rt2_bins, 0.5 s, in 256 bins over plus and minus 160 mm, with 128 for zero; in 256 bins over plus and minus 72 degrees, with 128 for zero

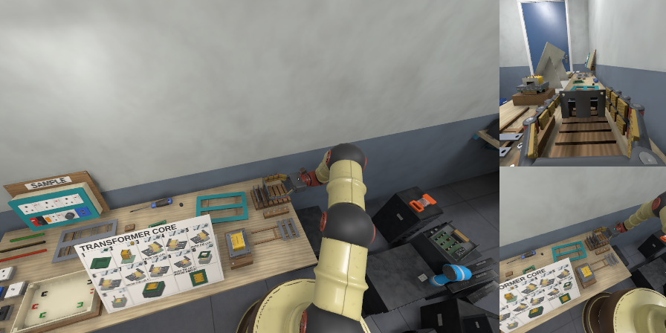R 596 -47 848, -3 100 0, 100 3 0, 96. Base. Camera 57 169 1672, 64 -15 -75, -22 -97 0

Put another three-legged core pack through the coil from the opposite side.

0 98 143 169 120 128 128 79 128 128 128
